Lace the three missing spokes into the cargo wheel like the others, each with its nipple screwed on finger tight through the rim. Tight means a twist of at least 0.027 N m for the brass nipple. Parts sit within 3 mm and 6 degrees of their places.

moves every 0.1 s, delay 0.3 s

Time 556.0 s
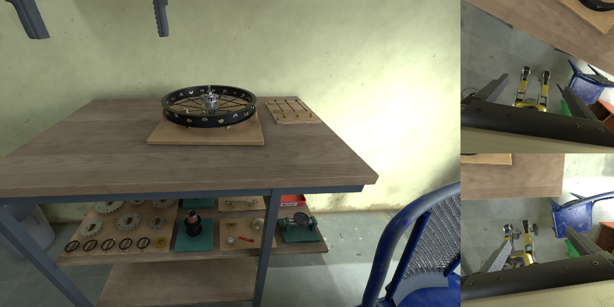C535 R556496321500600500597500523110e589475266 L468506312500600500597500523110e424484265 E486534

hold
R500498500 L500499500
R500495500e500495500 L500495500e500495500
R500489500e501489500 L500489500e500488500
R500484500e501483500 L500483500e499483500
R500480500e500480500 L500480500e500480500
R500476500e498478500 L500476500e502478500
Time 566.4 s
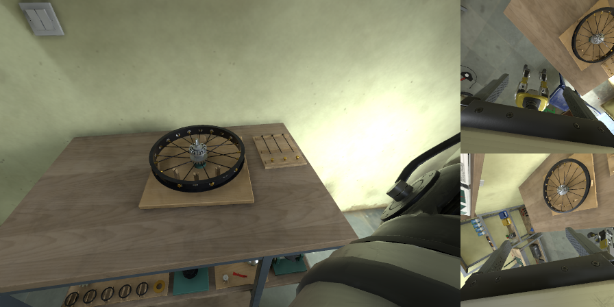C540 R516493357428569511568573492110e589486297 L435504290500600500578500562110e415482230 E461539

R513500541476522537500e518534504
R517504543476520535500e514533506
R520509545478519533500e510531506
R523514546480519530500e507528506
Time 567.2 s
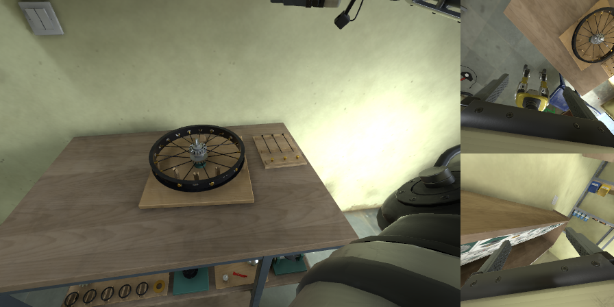C540 R530496392413494549457557430110e604513300 L435503290500600500578500562110e415482230 E461539

R508512518498500501500 B500500500
R507511516498500501500
hold
R506509516493504500500
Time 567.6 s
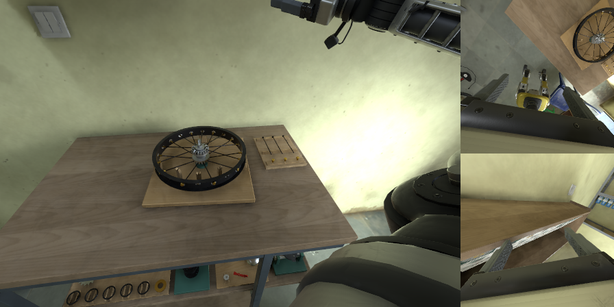C540 R533497398420481556442549434106e607522304 L435503291500600501578499562110e416482232 E461539

hold
R506509516 L501501506
R506510513
R507511508
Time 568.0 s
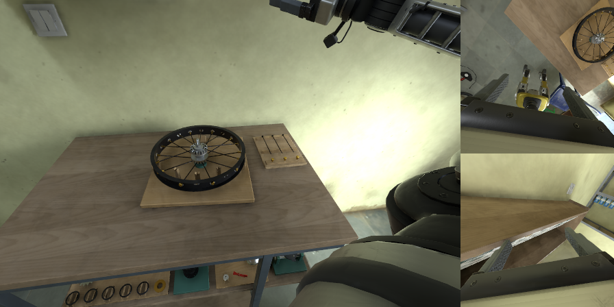C540 R533497396419479555443550435108e606523303 L435503291500600500578500562110e416482231 E461539

R509513498
R511516486
R507513472 L502500502
R503514467
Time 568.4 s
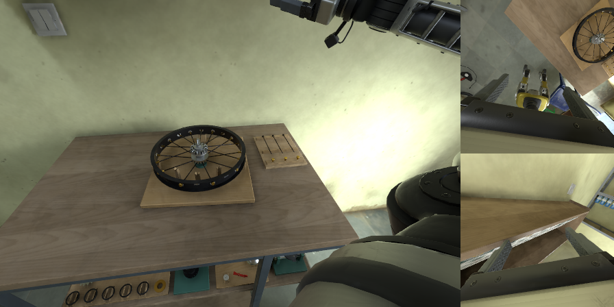C540 R533498395420480556442549435110e607523301 L435503290500600500578500562110e416482230 E461539

R501524473 L499500499
R501535482
R502545487
R501550490
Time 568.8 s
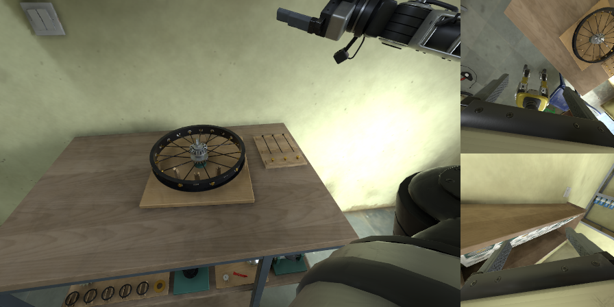C540 R536504385421482558441547434110e611523289 L435503290500600500578500562110e415482230 E461539

R500550492e503519495
R500548493
R500537495
R500524497
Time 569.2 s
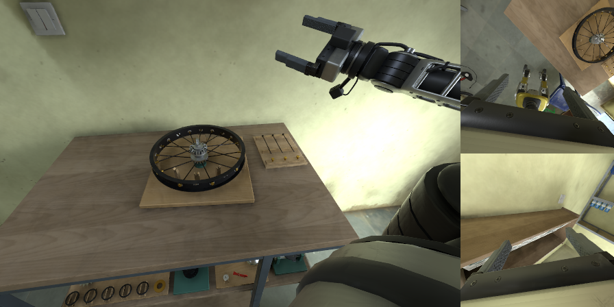C540 R536522379421482558441547434110e614532283 L435503290500600500578500562110e415482230 E461539

R500513499 L500500500
hold
hold
hold
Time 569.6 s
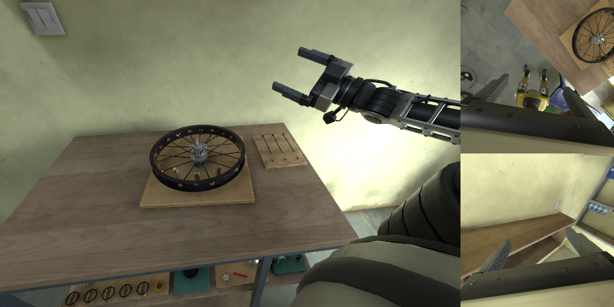C540 R536539376420482558441547434110e614538282 L435503290500600500578500562110e415482230 E461539

R501502503498501500500
R502507511495503500500
R505516523490507499500
R509527535483511499500
R514539543478515499500
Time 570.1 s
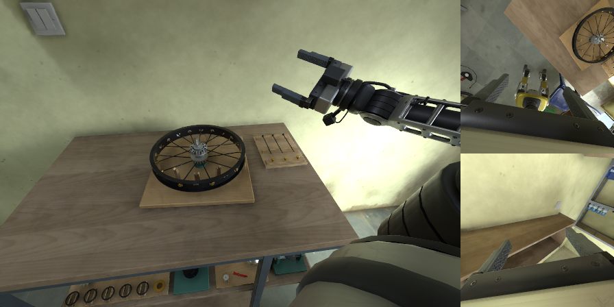C540 R536540377421482558441546434110e614538282 L435503290500600500578500562110e415482230 E461539

R517549547474518498500
R521558546470520497500
R524565540467522497500
R525568531467524496500e484498530 L500500500
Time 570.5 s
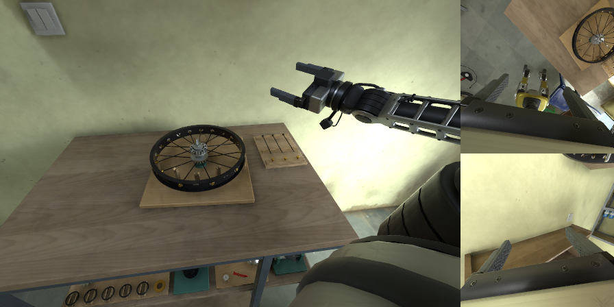C540 R540551390430498572431531434110e612538289 L435503290500600500578500562110e415482230 E461539

R525566521468524494500e483501528
R524561511470522494500
R522553503473520494500
R518543497477517494500
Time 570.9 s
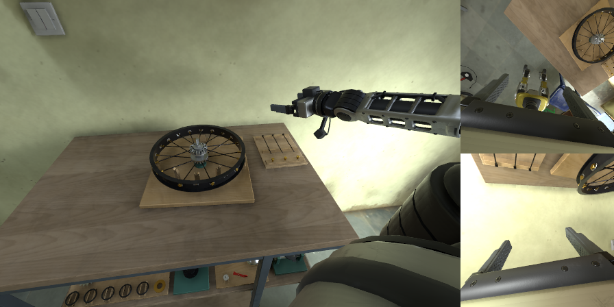C540 R550578407456537582413507450110e607536302 L435503290500600500578500562110e415482230 E461539

R513531494482513495500
R508520494488509497500
R504510496494505498500
R502504499498502499500
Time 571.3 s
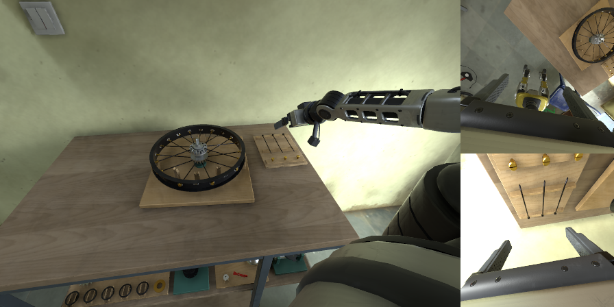C540 R559600409483571569403499477110e599536312 L435503290500600500578500562110e415482230 E461539

hold
hold
R500506505500500500480
R500513511500500500460
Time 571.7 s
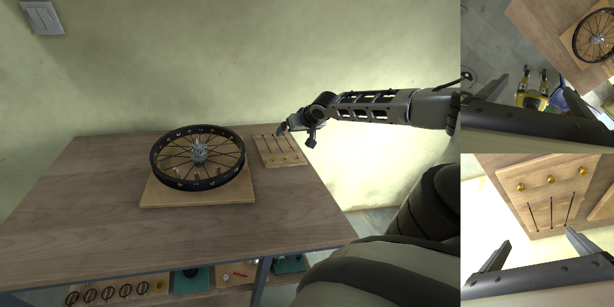C540 R561606408491579561401500486110e597536315 L435503290500600500578500562110e415482230 E461539

R500522518500501500460e480502519
R500527522500501500460e474504523
R500527519500501499469
R500523513
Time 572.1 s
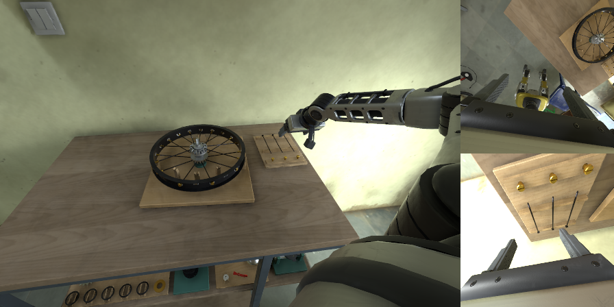C540 R562609410491579561401500486071e595537317 L435503290500600500578500562110e415482230 E461539

R500517506
R500510503
R500505501
hold
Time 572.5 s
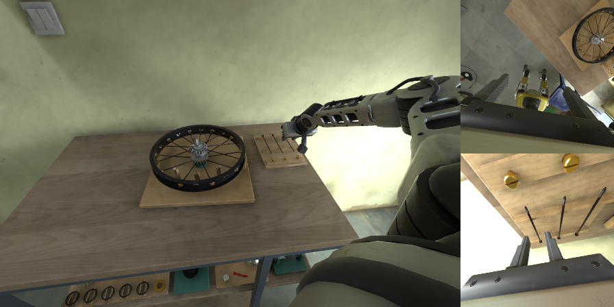C540 R562621418493579561401501487031e584540325 L435503290500600500578500562110e415482230 E461539

hold
R500499500500500500470
hold
hold
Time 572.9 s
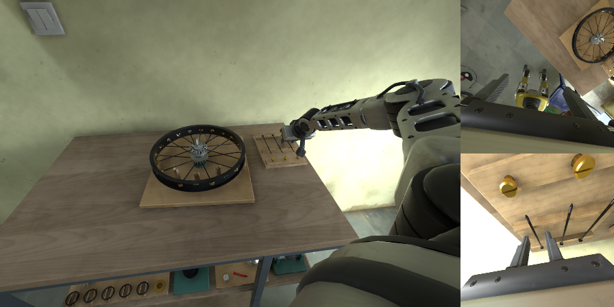C540 R562624418493579561401501487031e582541327 L435503290500600500578500562110e415482230 E461539

hold
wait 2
R500497500
R499492500
R495485498
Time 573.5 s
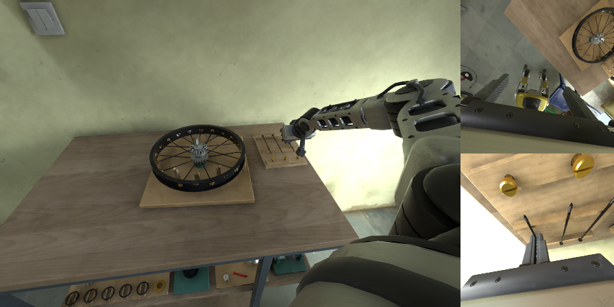C540 R562623418493579561401501487002e582541326 L435503290500600500578500562110e415482230 E461539

R490480495500502500500
R480474489500504500500
R471468484501506500500
R463465481501508500500
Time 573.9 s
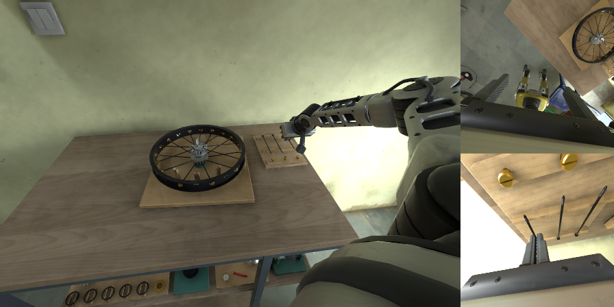C540 R560619418493579561401501488002e584540326 L435503290500600500578500562110e415482230 E461539

R458465478501509499500
R456467476501510499500
R456470474501510499500
R459476468501511499500e483493511
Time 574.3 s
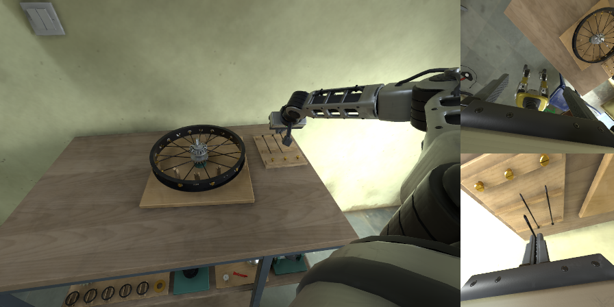C540 R547605411499578562400501498002e588536323 L435503290500600500578500562110e415482230 E461539

R463483462501513499500e480492513 Le499498499
R465490459502514499500e475494514
R464497457502515499500e468497517
R460501460502514499500e457498519
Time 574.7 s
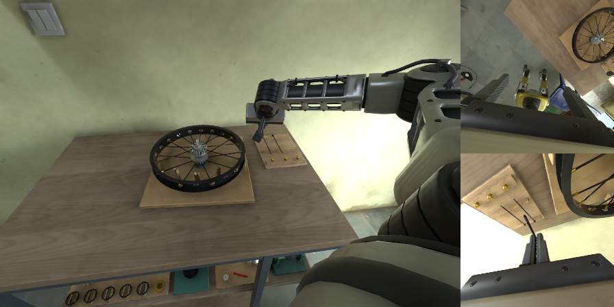C540 R529593398511576564401502514002e583535326 L435504290500600500578500562110e415482230 E461539

R455502466502511499500
R450504475501509499500
R448504482501508499500
R446505486502507500500
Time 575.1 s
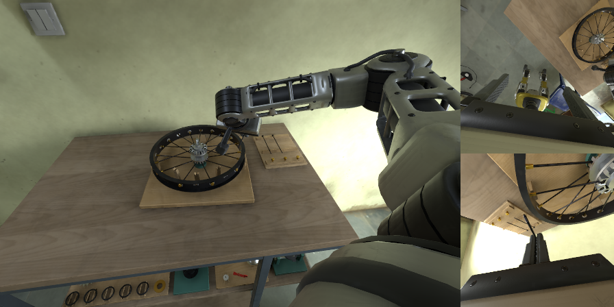C540 R512591381524573563406502534002e570532333 L435503290500600500578500562110e415482230 E461539

R445506488502507500500
R445506489502506500500
R447506488502506500500e440507489
R457509490502505500500e448507486
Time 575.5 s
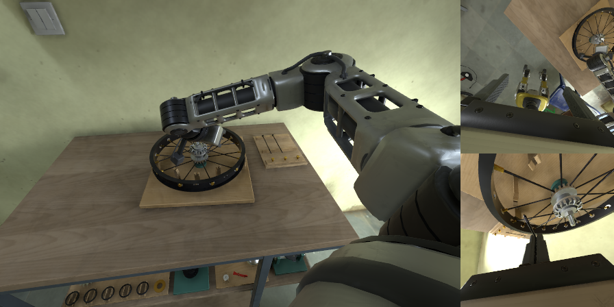C540 R492592374532572562410502544002e544534339 L435503290500600500578500562110e415482230 E461539

R468512495502504500500 Le499498499
R483517500
R495519504
R501514506500500500500
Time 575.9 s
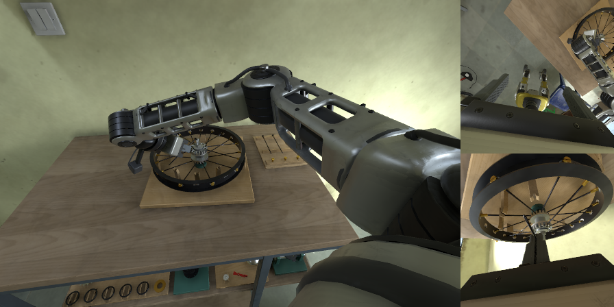C540 R468597370539569560415501553002e519539335 L435504290500600500578500562110e415483230 E461539

R502510504
R501505501
R501502500
hold
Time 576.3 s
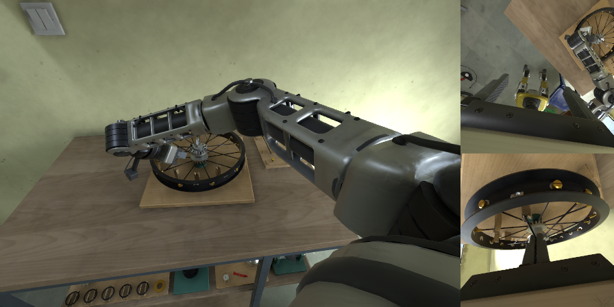C540 R466603371540569560416501554002e513543332 L435503290500600500578500562110e415482229 E461539

hold
R502503499
R503506498
R502508498
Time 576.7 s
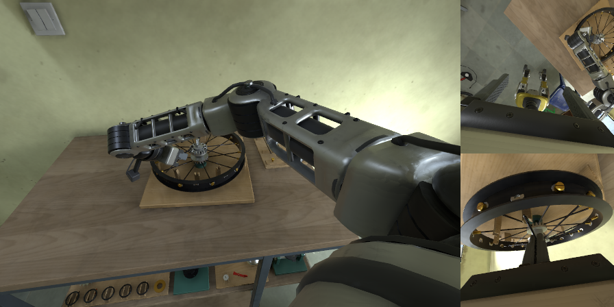C540 R466604371540569560416501554002e513543332 L435503290500600500578500562110e415482229 E461539

R500507499500501500500
R500505499
R500503499
R501502500
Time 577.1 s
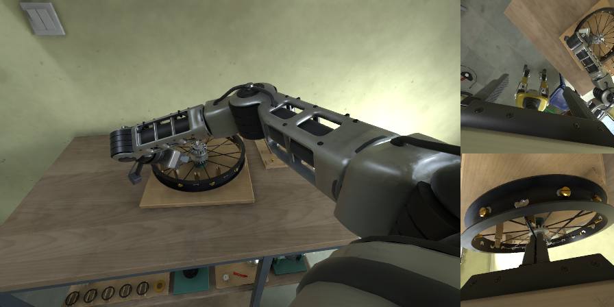C540 R467606371540569560416501554002e513545332 L435503290500600500578500562110e415482229 E461539

hold
hold
hold
hold
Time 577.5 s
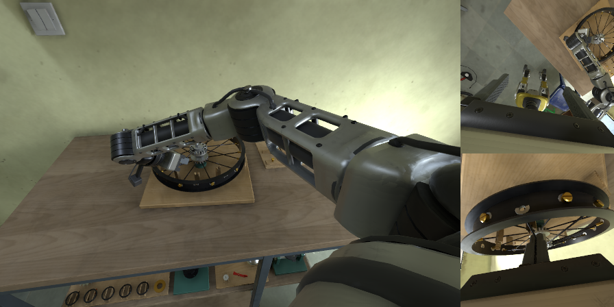C540 R467607370540569560416501555002e513546332 L435503290500600500578500562110e415482229 E461539

R500500501
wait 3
R500502500
R500503500
R501504500
R501503500
hold
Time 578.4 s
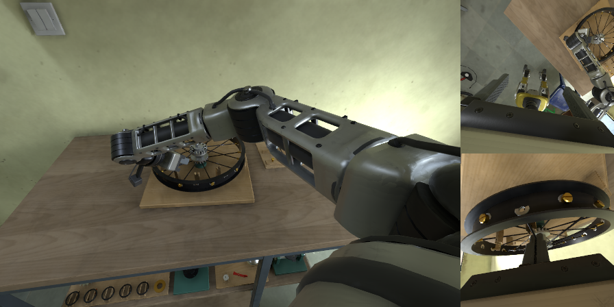C540 R467608370540569560416501555002e513546332 L435503290500600500578500562110e415482229 E461539

R500501500500500500500
hold
hold
R500501500500500500516
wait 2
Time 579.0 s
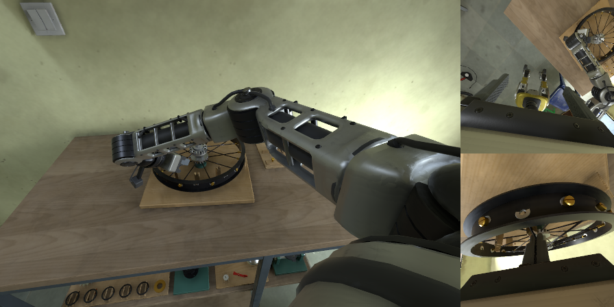C540 R467609371540569561416501555002e513546332 L435503290500600500578500562110e415482230 E461539

R500500500
R500498500
R499495499
R497487497e499490501
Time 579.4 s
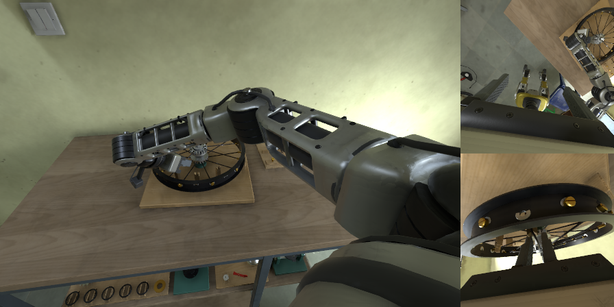C540 R467609370540569561416501555018e513546332 L435503290500600500578500562110e415482229 E461539

R496478494500500500505
R499473492500499500512
R507474493499498500500
R520480497498496500500
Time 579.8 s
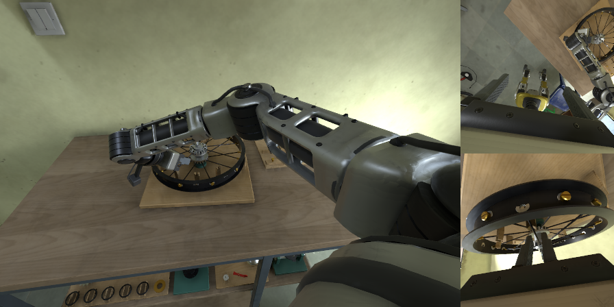C540 R466605370540569561416501555018e513544332 L435503290500600500578500562110e415482229 E461539

R535489503498494500500
R547498509497492501500
R554504512496491501500
R556506516497490500500e566493504
